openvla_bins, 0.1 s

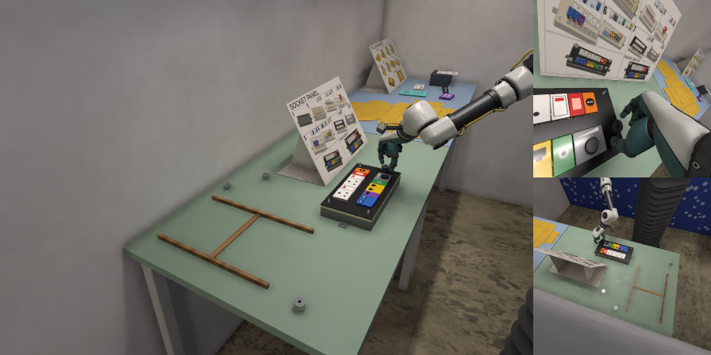R 394 -44 1136, 5 87 49, -23 -46 86, 24, tips 15 19 124, 15 74 125, 6 43 74, -10 40 66, -21 39 60. Base. Camera 599, -4 -87 -48

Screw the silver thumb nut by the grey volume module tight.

128 129 129 128 124 126 64 128 128 128 128 128 128 128 128 128 128 128 128 128 128 128 128 128 128
